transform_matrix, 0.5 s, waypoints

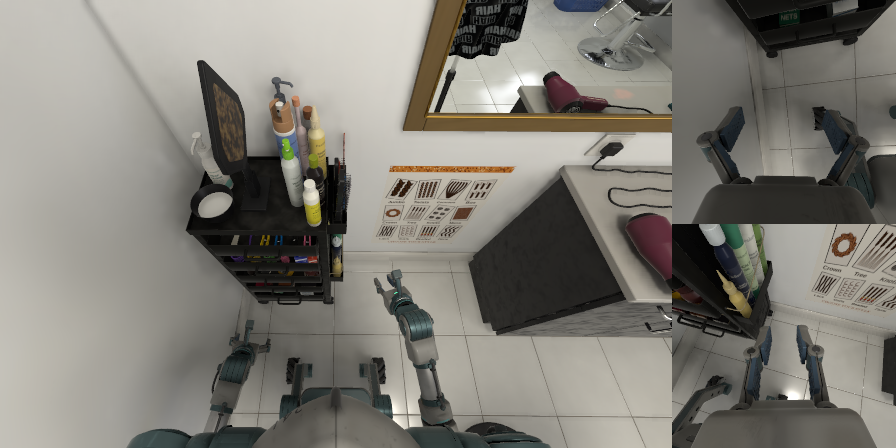R 463 -156 612, 73 20 -65, 28 -96 2, 33. L 308 291 444, 47 8 -88, -15 -98 -16, 96. Base. Head 0 60. Camera 185 0 1471, 50 0 -87, 0 -100 0
right matrix: 0.622 0.282 0.731 0.463 0.196 -0.959 0.202 -0.156 0.758 0.018 -0.652 0.612; gripper: 0.033
left matrix: 0.871 -0.148 0.467 0.308 -0.207 -0.975 0.077 0.291 0.444 -0.164 -0.881 0.444; gripper: 0.096
base: 0.000 0.000 0.000
head: -0.001 1.046

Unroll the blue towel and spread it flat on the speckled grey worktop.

right matrix: 0.661 0.039 0.749 0.440 0.042 -0.999 0.015 -0.160 0.749 0.021 -0.662 0.617
left matrix: 0.872 -0.149 0.467 0.308 -0.207 -0.975 0.077 0.291 0.444 -0.164 -0.881 0.444
